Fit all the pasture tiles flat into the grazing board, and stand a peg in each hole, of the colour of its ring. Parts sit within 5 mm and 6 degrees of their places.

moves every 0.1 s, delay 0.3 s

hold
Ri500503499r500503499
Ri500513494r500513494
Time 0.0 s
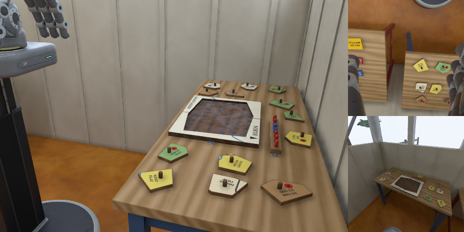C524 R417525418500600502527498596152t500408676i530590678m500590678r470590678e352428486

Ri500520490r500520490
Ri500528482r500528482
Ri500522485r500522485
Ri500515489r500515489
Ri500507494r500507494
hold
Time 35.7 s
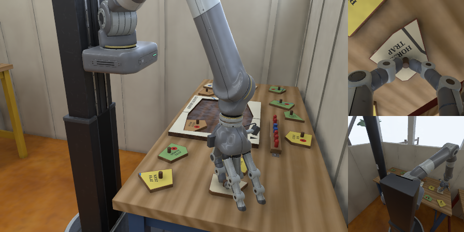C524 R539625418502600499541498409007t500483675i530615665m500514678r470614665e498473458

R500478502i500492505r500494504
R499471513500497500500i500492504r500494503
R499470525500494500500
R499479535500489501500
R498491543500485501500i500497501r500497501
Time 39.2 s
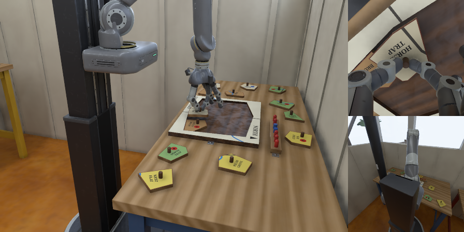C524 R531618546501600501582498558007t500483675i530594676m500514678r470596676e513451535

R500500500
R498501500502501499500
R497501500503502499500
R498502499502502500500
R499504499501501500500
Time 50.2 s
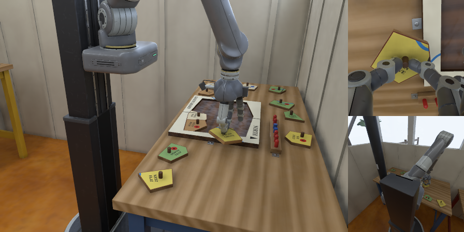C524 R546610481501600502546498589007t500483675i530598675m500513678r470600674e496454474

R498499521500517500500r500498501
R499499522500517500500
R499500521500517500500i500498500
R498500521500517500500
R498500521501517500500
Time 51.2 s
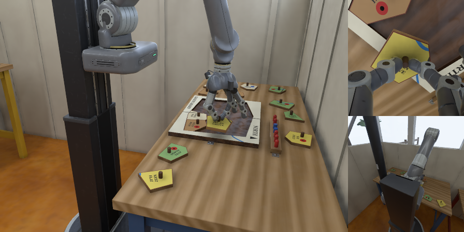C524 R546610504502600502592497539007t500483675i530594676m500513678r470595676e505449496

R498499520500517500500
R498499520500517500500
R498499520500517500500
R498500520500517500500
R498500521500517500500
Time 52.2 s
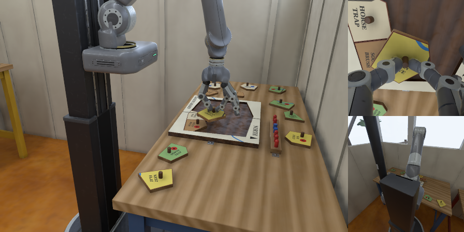C524 R544610526503600499596497472007t500483675i530594676m500513678r470595676e509446520

R498499523500517500500
R497499523500517500500
R497499523500517500500
R498500523500517500500
R499501523500517500500
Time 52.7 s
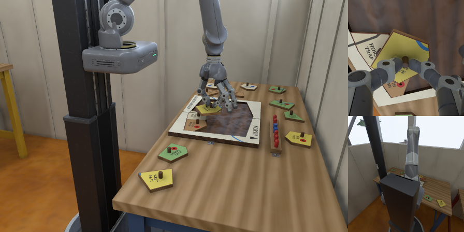C524 R543610538503600498581496442007t500483675i530594676m500513678r470595676e508446533

R500501524500518500500
R499502526500517500500
R498504527500517500500
R498508528500517499500
R498513527500516499500
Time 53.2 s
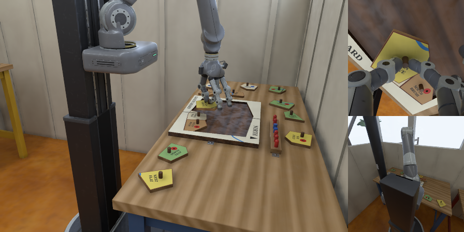C524 R542610551502600497557496418007t500483675i530594676m500513678r470595676e506447545

R498516519500510500500
R499516509500505500500
R500509502
hold
hold
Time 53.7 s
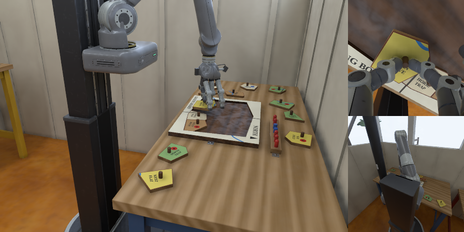C524 R541617563502600496533496406007t500483675i530594676m500513678r470595676e507452559

hold
R500500500500500501500
R501500500498500507500e504505502
R501501499495500511500e507510506
R502502499496500508500e506509506
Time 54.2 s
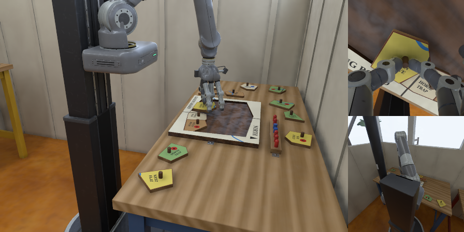C524 R541618564502600496532496405007t500483675i530594676m500513678r470595676e508454560

R501502500
R499502500
R499503500
R500504500
R500504500
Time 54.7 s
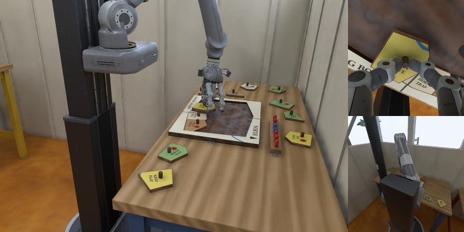C524 R541619563491599492533495406007t500483675i530594676m500513678r470595676e510457562

R499503500
R499502499
R499502499
R499502499
R499502500
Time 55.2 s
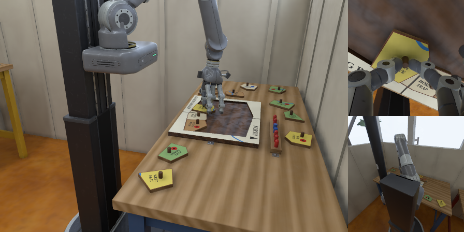C524 R540621563491599492533495406007t500483675i530594676m500513678r470595676e512459563

R499501500
R499501500
hold
R500501500
R500501500
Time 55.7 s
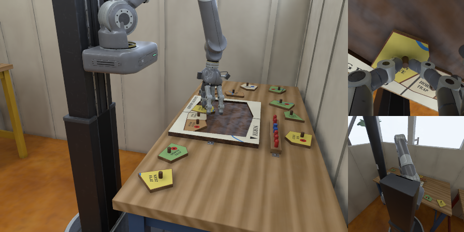C524 R540623563491599492533495406007t500483675i530594676m500513678r470595676e512460563

R500501500
R500502500
R500500500
hold
hold
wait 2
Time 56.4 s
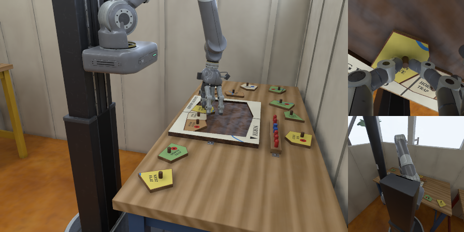C524 R540623563491599492533495406007t500483675i530594676m500513678r470595676e513460563

hold
Rt500510496m500484493
Rt500504498m500493497
Rt500499500m500501500
Rt500498500m500502500
Rt500497500m500503500
Rt500497500
Ri500504498m500503500r500504498
Rt500498500
Rt500497500m500503500
R500499500t500494500i500512494m500504500r500513493
R500498500i500515492m500503500r500518489
R500497500t500494500i500520488m500506500r500518488
R499497500t500497500i500517489r500515489
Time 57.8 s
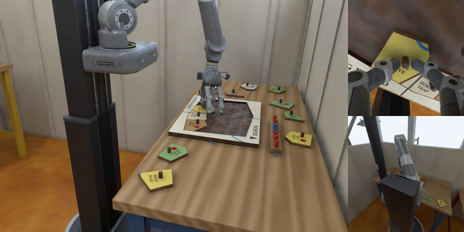C524 R540623563491599492533495406018t500478675i530598674m500519678r470599674e513460563

R499498500i500512491r500510492
Ri500506495r500506495
Ri500503497r500503497
hold
R500499500
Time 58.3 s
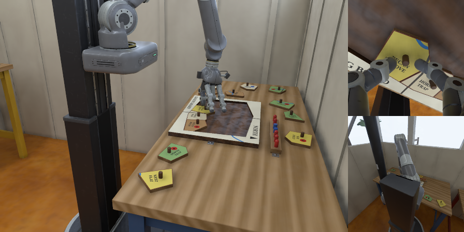C524 R540622563491599492533495406030t500472675i530622660m500525678r470622659e512459563

R500491499i500504496
R499480497i500504496
R495477484r500501500
R489482467501500499500
R487490456i500503497
R488496453
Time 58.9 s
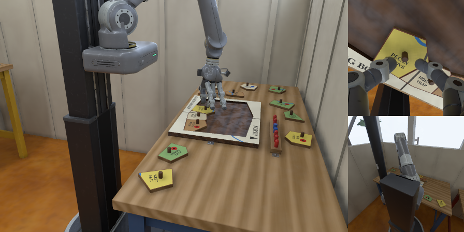C524 R540617563491599492533495406030t500472675i530622660m500525678r470624657e509456562

R490499454500500499500
R492501453t500499500m500501500
R493500451500500499500i500503497
R495499451t500498500m500502500
R495499452501500499500
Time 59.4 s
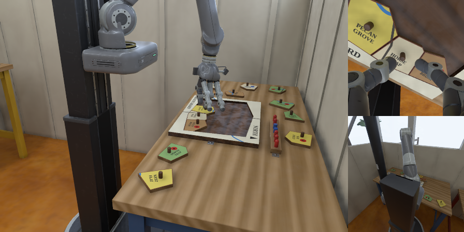C524 R534612540493599493533496406030t500472675i530621660m500525678r470625657e507448546

R495499451t500498500i500503497m500502500
R494499451
R492500452500500499500t500498500m500502500
R489500453i500503497
R486499453500501499500t500498500m500502500
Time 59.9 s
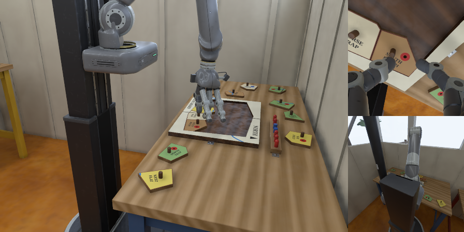C524 R531612513494600495533497406034t500470676i530620661m500527678r470625657e509446526

R483499454i500503497
R479499456500500499500t500498500i500507494m500502500
R477500458501500499500
R475500460501500499500m500502500
R474500460500500499500t500498500
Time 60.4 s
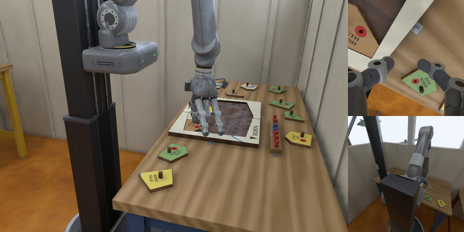C524 R524612486496600495532497405038t500468676i530617663m500530678r470625657e505446505

R473499460
R473499460500500499500t500498500m500502500
R474500458
R476501457501500499500t500498500m500502500
R479501457
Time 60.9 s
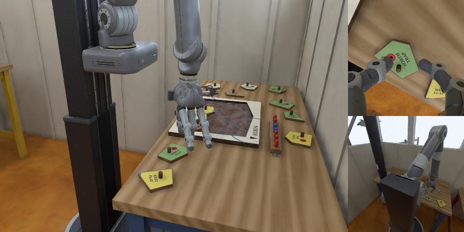C524 R510612464498600497533498405043t500466676i530625657m500532678r470625657e494446486

R481503456e475509472
R483505456500501499500e476511472
R486506463
R491505475500500499500
R496503488
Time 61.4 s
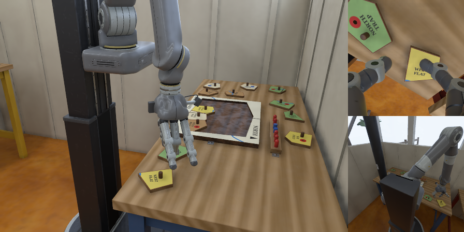C524 R498612439500600498533498406047t500464676i530625657m500534678r470625657e479449469

R499501496
hold
hold
R500504501
R499509500t500503500m500497500
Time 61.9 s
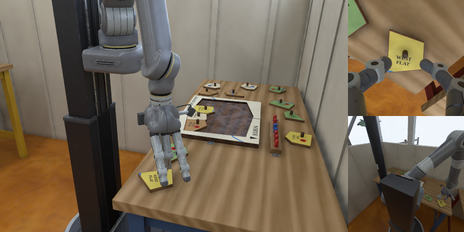C524 R493615427501600499533499405047t500464676i530625657m500534678r470625657e473453461

R499512500i500499501m500494499r500499501
R499512500i500500499m500496500r500499500
R498511501m500499500r500499500
R499509500t500504499i500499500m500495499r500499501
R499508500t500503500i500503497m500497500r500502499
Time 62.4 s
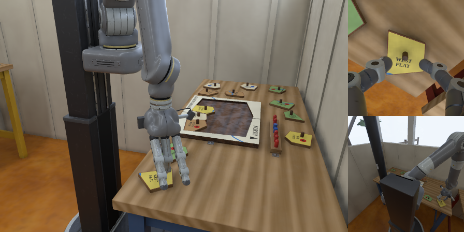C524 R493618427501600499532498405043t500465676i530625657m500532678r470625657e474455459

R499507500t500504500m500495500
R500505500t500504500m500496500
R500504500t500504500
R500503500t500504500m500498500
R500502500t500501500i500504496m500497499
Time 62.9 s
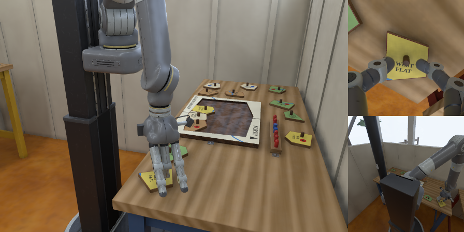C524 R492623428501600499532499405034t500469675i530620661m500527678r470625657e475459456

R499501500t500505499i500501499m500491498r500498502
Rt500501500i500504496m500498500r500500499
Rt500505499i500503498m500494498r500499501
Rt500500501m500505502r500502498
Rt500502501i500505495m500499501
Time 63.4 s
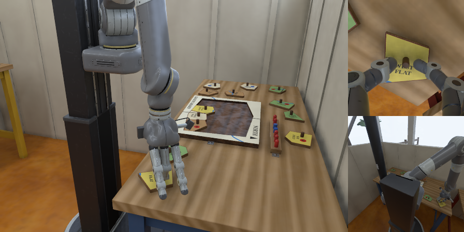C524 R492625427501600499533498405025t500473675i530620661m500521677r470624658e476460455

Rt500503501m500499502
Rt500504500m500496500
Rt500505500m500495500
Rt500505500m500495500
Rt500505500m500495500
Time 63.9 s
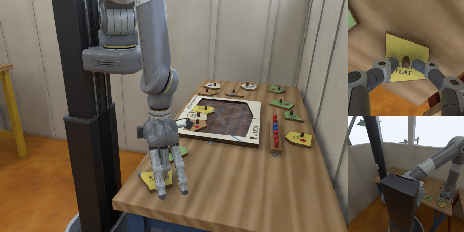C524 R492625427501600499532498405020t500476676i530623658m500519678r470622659e476460455

Rt500505500m500495500
Rt500502499i500500501m500496498
Rt500506497i500496503m500490495r500499500
Rt500510495i500493506m500483492r500496504
Rt500511495i500493506m500483492r500493506
Ri500492506m500483493r500493505
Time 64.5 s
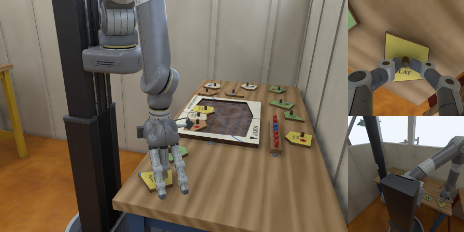C524 R492625428501600499532498405009t500482676i530625657m500514678r470622659e476460455

Rt500510496i500492506r500493505
Ri500492506r500493505
Ri500492505r500493505
R500498500i500492505r500494504
R501489500i500492505r500497502
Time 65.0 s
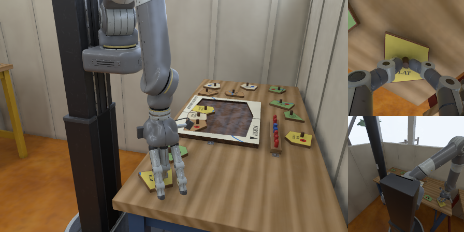C524 R492625427501600499532498405007t500483675i530613666m500513678r470612668e476460455

R502479502i500492505r500501499
R504471511i500491504r500500499
R508470521500501500500
R515478530500503500500i500496502r500496502
R520489538500503500500i500498501r500493504
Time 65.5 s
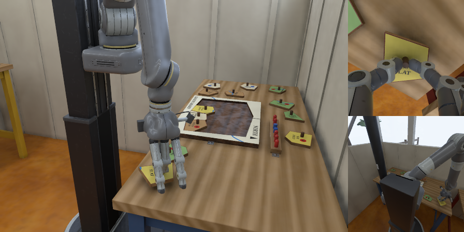C524 R493618428501600498532498405007t500483675i530602673m500513678r470606671e475456458

R522496541500503500500
R523498541500504500500
R522500541501504500500
R522501540501504500500
R523500540500504500500
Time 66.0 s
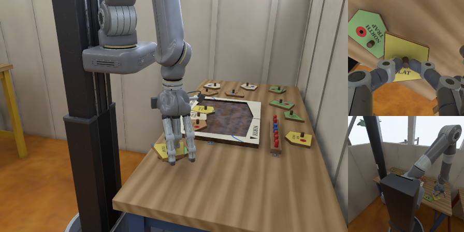C524 R502610447501600497527497404007t500483675i530595676m500513678r470599675e480446473

R523499541500504500500
R523499541500503500500
R523499541501503500500
R523499541500504500500
R522499541500504500500
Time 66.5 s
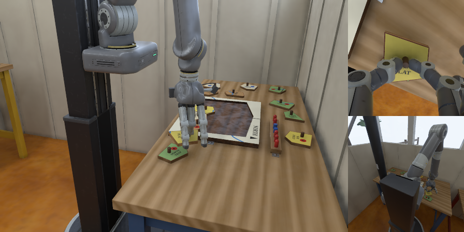C524 R515610470501600497519497402007t500483675i530595676m500513678r470599675e493444488

R521499542500504499500
R520500542500504499500
R519501542501504500500
R519501542501504500500
R520501543500504500500
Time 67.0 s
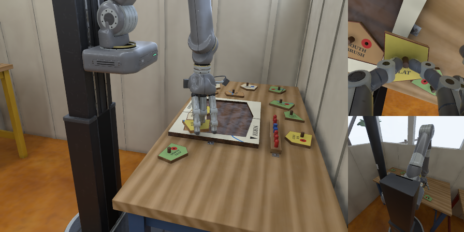C524 R527610493501600497512497401007t500483675i530595676m500513678r470599675e502443507

R520500544500504500500
R519499544500504499500
R519499544500504499500e501504534
R518500544500505500500e501506533
R518501544500504500500e501507533
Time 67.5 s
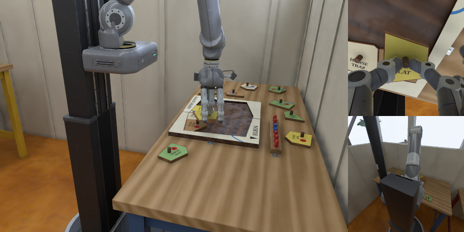C524 R538610518501600497503497400007t500483675i530595676m500513678r470599675e508445527

R518500544500504500500e499507532
R517499544500504500500
R516500543500503499500
R517500543500503499500
R518501543500503500500
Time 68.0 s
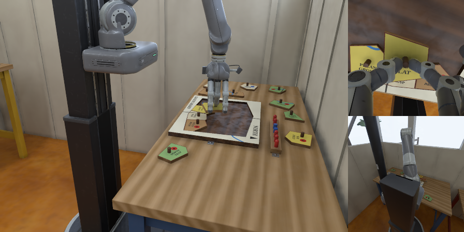C524 R548610542500600496494496400007t500483675i530595676m500513678r470599675e508448546

R519502543500503500500
R519503543501503500500
R519503543501502499500
R519507540500501499500
R517513536500501500500
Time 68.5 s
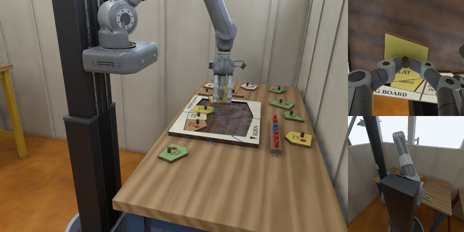C524 R558611567500600496488496401007t500483675i530595676m500513678r470599675e507455564

R512517523500502500500
R506516510
R502509502501501499500
hold
R499500499
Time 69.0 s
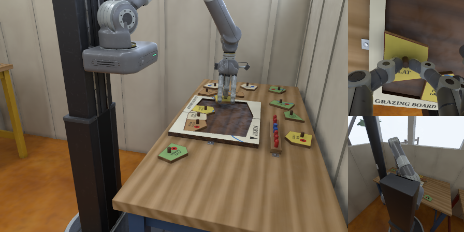C524 R566617585500600495485495401007t500483675i530595676m500513678r470598675e509466576

hold
hold
hold
hold
R501499500
hold
